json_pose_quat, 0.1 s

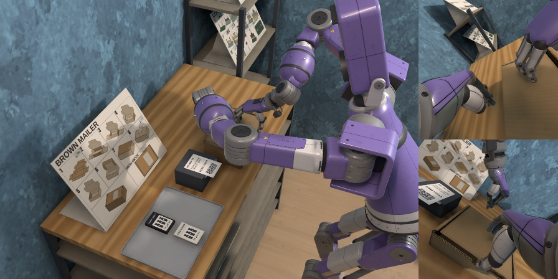R 467 -101 937, 11 0 -99, 99 1 11, 70, tips 15 5 124, 21 89 125, 4 91 125, -12 89 121. L 617 -58 943, 5 -1 -100, -40 92 -3, 0, tips 14 -52 120, 23 -46 123, 3 -53 124, -13 -54 122. Base. Camera 66 1130 2067, 30 -66 -68, -91 -41 0
{"right": {"position": [0.467, -0.101, 0.937], "rotation": [0.038, 0.701, 0.711, 0.038], "gripper": 0.070, "thumb": [0.015, 0.005, 0.124], "index": [0.021, 0.089, 0.125], "middle": [0.004, 0.091, 0.125], "ring": [-0.012, 0.089, 0.121]}, "left": {"position": [0.617, -0.058, 0.943], "rotation": [0.021, -0.204, 0.979, -0.011], "gripper": 0.000, "thumb": [0.014, -0.052, 0.120], "index": [0.023, -0.046, 0.123], "middle": [0.003, -0.053, 0.124], "ring": [-0.013, -0.054, 0.122]}, "base": [0.000, 0.000, 0.000]}

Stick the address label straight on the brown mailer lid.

{"right": {"position": [0.472, -0.106, 0.943], "rotation": [0.038, 0.673, 0.737, 0.042], "gripper": 0.060, "thumb": [0.015, 0.010, 0.124], "index": [0.021, 0.083, 0.125], "middle": [0.004, 0.086, 0.125], "ring": [-0.012, 0.084, 0.121]}, "left": {"position": [0.606, -0.035, 0.959], "rotation": [0.055, -0.238, 0.969, -0.048], "gripper": 0.031, "thumb": [0.015, -0.022, 0.124], "index": [0.022, -0.071, 0.126], "middle": [0.003, -0.071, 0.125], "ring": [-0.012, -0.071, 0.122]}}
